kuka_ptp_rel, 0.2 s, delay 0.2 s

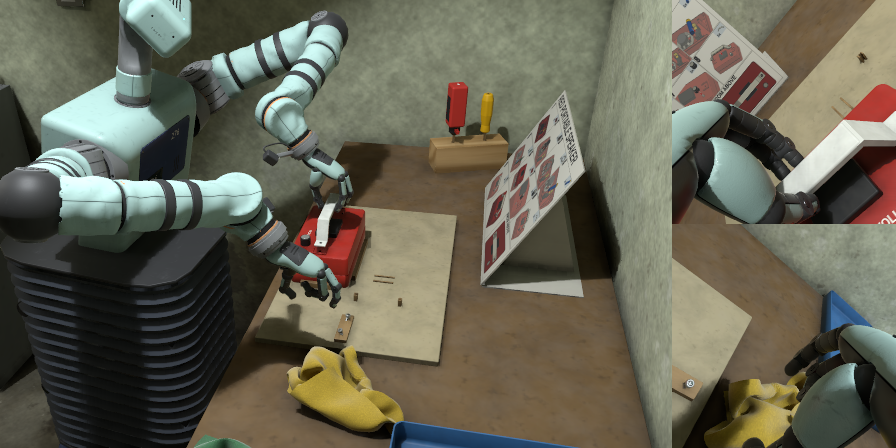R joints 119 88 -106 127 -138 65 -113, 529 -246 125, 6 8 -100, 99 -9 5, 39, tips 13 5 98, 13 76 100, 5 37 63. L joints 122 50 -92 126 100 -100 141, 466 45 137, 0 2 -100, -100 -9 0, 20, tips 13 -21 105, 20 -53 105, 5 -54 105. Torso joints 155. Base. Camera 834 -1054 769, -27 82 -50, 95 30 -1

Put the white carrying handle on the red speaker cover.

R: PTP_REL {A1 -5.45, A2 -2.86, A3 1.19, A4 -1.95, A5 -6.59, A6 -4.48, A7 5.53}
R: GRIP(14.7)
R: SET_thumb({thumb_x 1.0, thumb_y 6.0, thumb_z -0.3})
R: SET_index({index_x 1.0, index_y -7.5, index_z -0.5})
L: PTP_REL {A1 -2.39, A2 8.14, A3 0.88, A4 0.31, A5 -1.49, A6 2.02, A7 -7.51}
L: GRIP(32.2)
L: SET_thumb({thumb_x 0.0, thumb_y 2.2, thumb_z 0.0})
L: SET_index({index_x 0.0, index_y -4.9, index_z 0.0})
L: SET_middle({middle_x 0.0, middle_y -5.4, middle_z 0.0})
